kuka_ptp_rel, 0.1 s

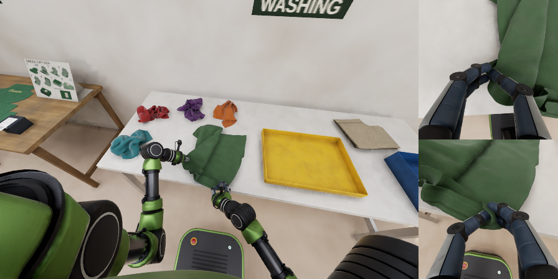R joints -39 -30 125 24 -41 85, 388 -5 40, 78 12 -61, 21 -97 9, 0, tips 0 -1 143, 12 7 148, -12 12 143. L joints 13 -4 120 48 -102 72, 506 216 78, 50 -6 -87, -17 -98 -3, 0, tips 0 9 146, 12 -4 148, -12 -5 147. Torso joints 571. Base. Head 8 52. Camera 106 11 790, 61 9 -79, 14 -99 0

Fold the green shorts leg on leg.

L: PTP_REL {A1 0.13, A2 -0.05, A3 0.11, A4 0.06, A5 -0.13, A6 -0.03}
